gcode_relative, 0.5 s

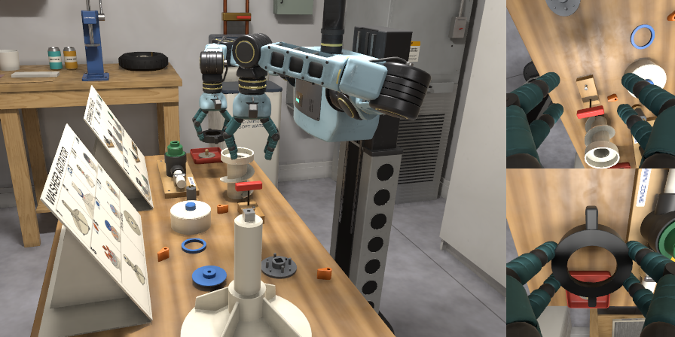R 372 -129 140, -1 0 -100, 100 1 -1, 62, tips 19 -38 130, 19 41 131, -19 40 131, -19 -37 131. L 370 300 229, 0 0 -100, 97 -25 0, 59, tips 19 38 131, 19 -38 131, -19 -38 131, -19 38 131. Base. Camera 636 1230 568, -26 -89 -37, -96 27 2

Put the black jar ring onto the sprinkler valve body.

T1 G91 G1 X77.9 Y7.2 Z16.2 A0.0 B0.0 C0.0 S47.5
T2 G91 G1 X0.0 Y0.0 Z0.0 A0.0 B0.0 C0.0 S59.6
